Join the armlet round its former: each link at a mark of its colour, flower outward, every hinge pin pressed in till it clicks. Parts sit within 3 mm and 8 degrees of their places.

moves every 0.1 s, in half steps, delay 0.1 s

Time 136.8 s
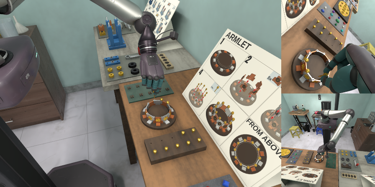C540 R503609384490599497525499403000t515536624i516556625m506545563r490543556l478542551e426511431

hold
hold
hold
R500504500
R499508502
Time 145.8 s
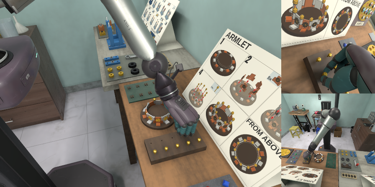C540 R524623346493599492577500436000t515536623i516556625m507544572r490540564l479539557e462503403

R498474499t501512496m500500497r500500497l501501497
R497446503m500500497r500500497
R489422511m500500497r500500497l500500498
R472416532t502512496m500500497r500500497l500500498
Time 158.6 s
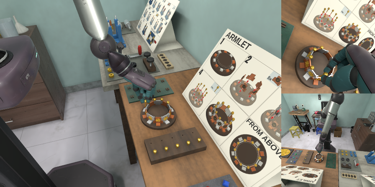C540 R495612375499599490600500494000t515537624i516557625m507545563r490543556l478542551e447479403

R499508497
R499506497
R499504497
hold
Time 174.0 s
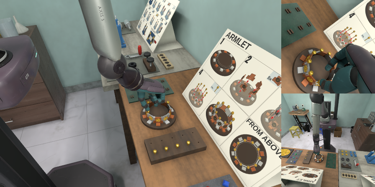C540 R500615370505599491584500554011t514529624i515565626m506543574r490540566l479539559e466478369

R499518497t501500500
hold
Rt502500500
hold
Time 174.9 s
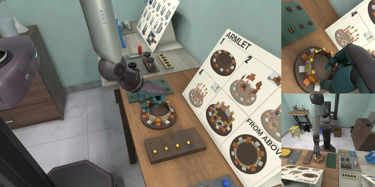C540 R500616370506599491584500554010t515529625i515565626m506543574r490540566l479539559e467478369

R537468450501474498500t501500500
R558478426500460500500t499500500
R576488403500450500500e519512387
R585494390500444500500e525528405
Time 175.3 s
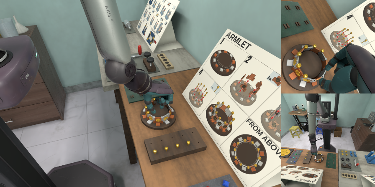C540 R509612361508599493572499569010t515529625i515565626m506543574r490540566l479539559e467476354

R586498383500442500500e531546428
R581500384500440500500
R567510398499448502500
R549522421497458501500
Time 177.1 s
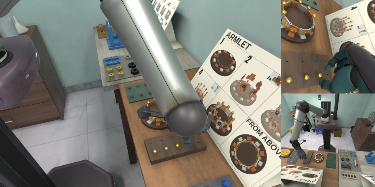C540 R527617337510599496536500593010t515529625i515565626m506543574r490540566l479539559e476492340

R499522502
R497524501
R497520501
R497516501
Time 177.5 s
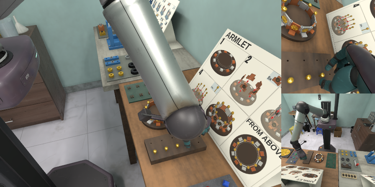C540 R527621337510599496537500593010t515529625i515565626m506543574r490540566l479539559e477495340

hold
R497506501t500506500i501494500
hold
Rt500506500i501494500
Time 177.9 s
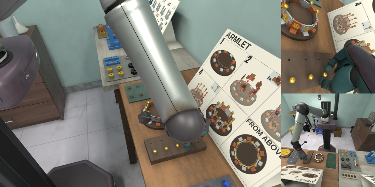C540 R527622337510599496537500593004t515533625i516561626m506543574r490540566l479539559e478496339

Rt500506500i501494500
Rt500504500i500494500
Rt500503499i500498499
Rt501508497i501493497m500500499r500500499
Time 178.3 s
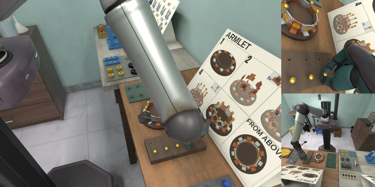C540 R527622337510599496537500593000t515535625i516557626m506543574r490540566l479539559e478496339

Rt501514495i502488495m500500497r500500497l500500497
R498498499t502516494i503485494
R498490499m500500497r500500497l501500497
R497478501t501515495m500500497r500500497l501501498
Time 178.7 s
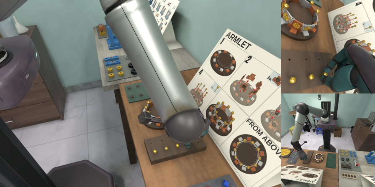C540 R527622337510599496537500593000t515537624i517556625m506544571r490540563l479539556e478496339

R497452503m500500497r500500497l501501498
R491428507m500500497r500500497l500500498
R476418523t502515495m500500497r500501497l500500498
R457424543
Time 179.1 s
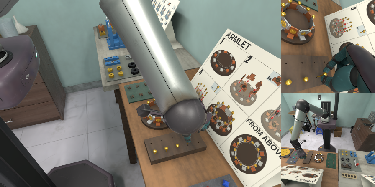C540 R526613338510599496537500593000t515537624i517556625m506544567r490540559l479540553e475488342

R432448572m500500497r500501498l500501498e459424533
R413470594e460432536
R402488605e462442534
R402496605m500501498r500501499l500501499e469454535
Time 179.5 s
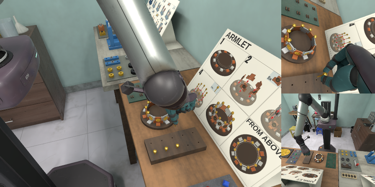C540 R514606351510599496537500593000t515537624i517556625m506544564r490541557l478541552e468477347

R418504586e479472526
R438512563
R462516536t503515495i501486495r499501499
R480516518
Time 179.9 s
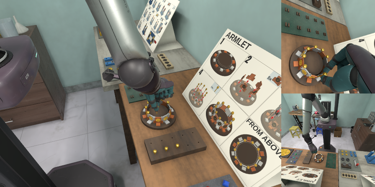C540 R503608363510599496537500593000t515537624i517556625m506545563r490542556l478542551e466473351

hold
hold
hold
hold
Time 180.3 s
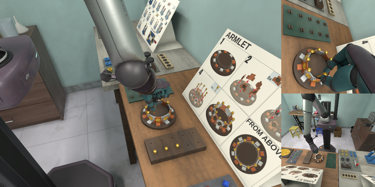C540 R502609364510599496537500593000t516537624i516557626m506545562r490542556l478542551e466474351

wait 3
R499500497
hold
hold
R499504497
R500508496
R500512496
R500514496
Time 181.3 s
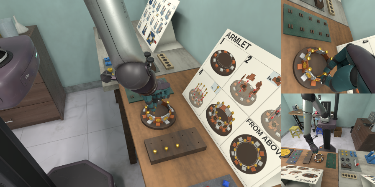C540 R502610364510599496537500593000t516537624i516557626m506545562r490542556l478542551e467475351

R499512497t501514495i503485494r500501500
R498512499
R498510499
R498508499
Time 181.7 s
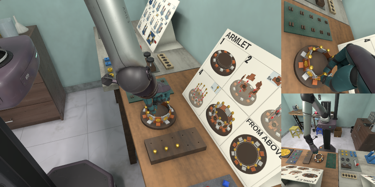C540 R503613363510599496537500593000t516537625i517556626m506545562r490543556l478542551e468477350

R498506499
R498504499
hold
hold
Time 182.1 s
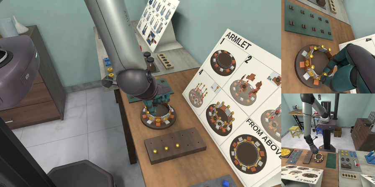C540 R503614363510599496537500593000t516537625i517556625m506545562r490543556l478542551e469478350

R498500499
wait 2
R498504499
R496508499
R496512499
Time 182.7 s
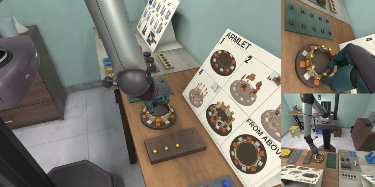C540 R502615363510599496537500593000t516537625i517556625m506545562r490543556l478542551e469478350

R496514499
R496514499
R496512499t501511496i501489496
R498508499t500504499i500496499
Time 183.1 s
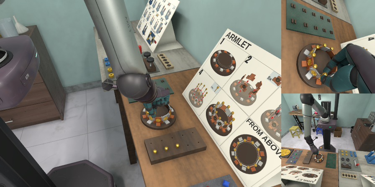C540 R502617363510599496537500593000t515537624i517556625m506545562r490543556l478542551e470480350

Rt500499500i500501500
Rt500497500i500503500
Rt500495500i500505500
Rt500493500i499508500m500499505r500498503l501498502
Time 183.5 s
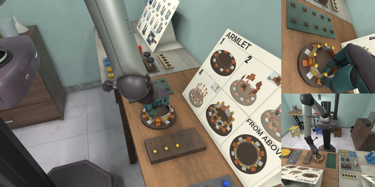C540 R502617363510599496537500593004t515533625i517559626m506545562r490543556l478542551e471481350

Rt500495500i499506500r500497504l501497504
Rt500498500i499503500m500499508r500498506l500499504
R498498499i499500500l500499503
R498494499m500501504
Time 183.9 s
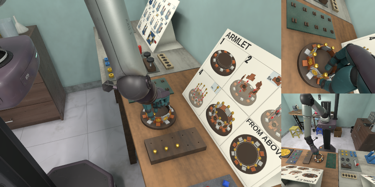C540 R502617363510599496537500593011t515529625i515565626m506543571r490540562l478540555e471481350

R498490499m500500502r500500502l500500502
R499484502m500500502r500500502l501500502
R500478506m500500502r500500502
R502478512r500500502l501500502
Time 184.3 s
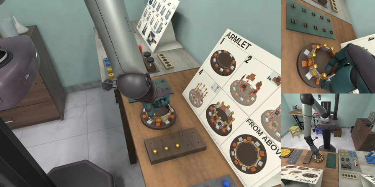C540 R502615364510599496537500593011t515529625i515565626m507543573r490540564l479539558e470479350

R503480519499500502500l500500502
R505488519
R506494517
R502500512
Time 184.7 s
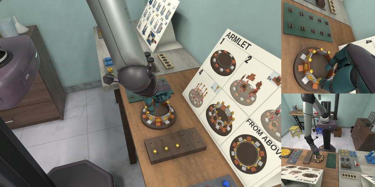C540 R503613367509599496537501593011t515529625i515565626m507544574r490540566l479539560e468477352

R500504506
R499510502
R500514500
R499516497
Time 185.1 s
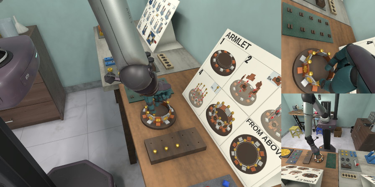C540 R503614367509599496537501593011t515529625i515565626m507544574r490540566l478539560e469478352

R499518497
R499522497
R498524499
hold
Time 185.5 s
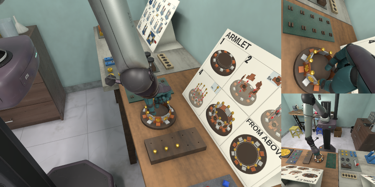C540 R503617367509599495537501593011t515529625i515565626m507544574r490540566l478539560e470480352

R498512499
R496510499
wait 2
R498500499
R500490496503498499500t502500500
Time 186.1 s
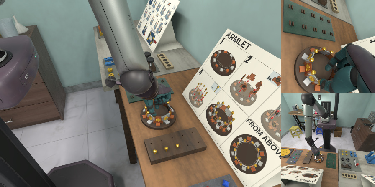C540 R503617367509599495537501593011t514529624i515565626m507544574r490540566l478539560e471480352

R504476484503490499500
R514464465503482499500
R530468430501462498500
R546480396501444498500t499500500
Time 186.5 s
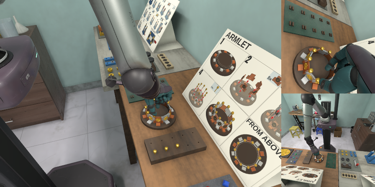C540 R505613365510599497531500595011t516529624i515565626m507544574r490540566l479539560e469479351

R556494365500430500500
R558500355499424502500
R550512371499432502500
R536524400499448502500
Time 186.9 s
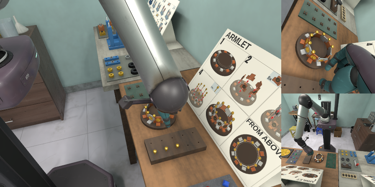C540 R514612345512599501494499600010t515529624i515565626m507544574r490540566l479539560e475489343

R520530439499468502500
R510528470500482500500
R503518488
R499508497500498500500
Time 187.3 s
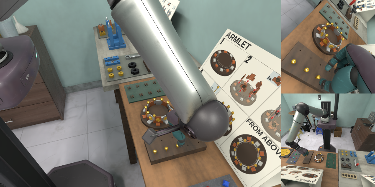C540 R518617334510599503475499597010t515529624i515565626m507544574r490540566l479539560e478498339

hold
hold
hold
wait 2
R499500502
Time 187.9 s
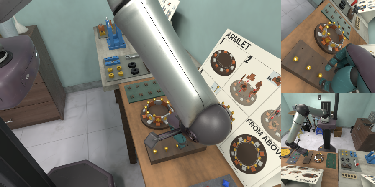C540 R518617334510599503475499597010t515529624i515565626m507544574r490540566l479539560e478498339

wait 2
R497506501
R497514501
R497522501498500499500
R497524501
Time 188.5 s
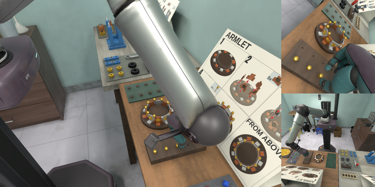C540 R518619335510599503475499597010t515529624i515565626m507544574r490540566l479539560e479500339

R497520501
R497514501
R498508499
R498506499t500505500i501494500
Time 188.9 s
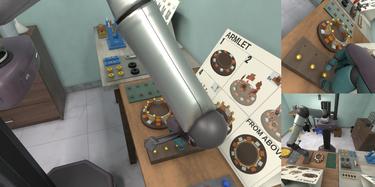C540 R518622335510599503475500597010t515529624i515565626m507544574r490540566l479539560e480502339

hold
Rt500505500i501494500
Rt500504500i500494500
Rt500504500i500494500
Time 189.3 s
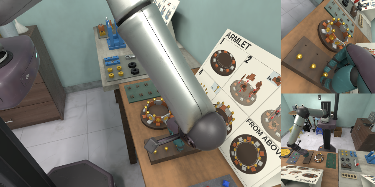C540 R518623335510599503475500597001t515534624i516558626m507544574r490540566l479539560e480502339

Rt500501500
Rt500505498i501493497l500500499
Rt501511496i502489495m500500497r500500497l501500497
R500496500t502516494i503487494
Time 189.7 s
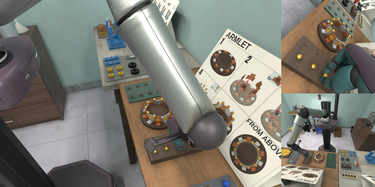C540 R518623335510599503475500597000t515535624i516555625m507544573r490540565l479539558e480502339

R500488500i502487495m500500497r500500497l501501497
R497474501t501514495i502486495m500500497r500500497l501500498
R496446505m500500497l500500498e485456505
R492420514t501513496m500500497r500500497l500500498
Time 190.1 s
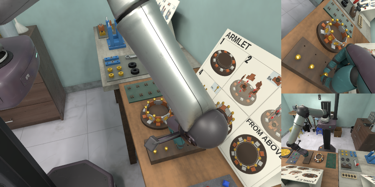C540 R518619335510599502475500597000t515536624i516556626m507544569r490540561l479539555e479499340

R484416545
R471428577m500500497r500501497l500501498
R461456614
R454478630m500500497r500501498l500501498
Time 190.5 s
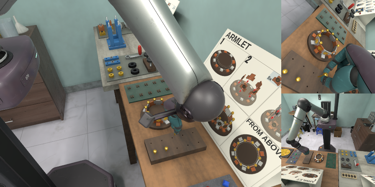C540 R515608345511599502475500597000t515536624i516555626m507544566r490541558l478540553e474487347

R457496623
R463508597
R475514561m500501498r500501499l500501499
R487516532
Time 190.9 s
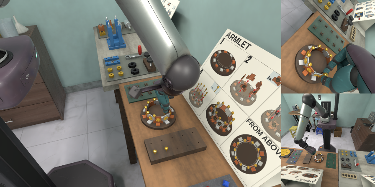C540 R509608362510599502475500597000t515536624i516555626m507544563r490541557l478541551e472482356

hold
Rr499502499
hold
hold
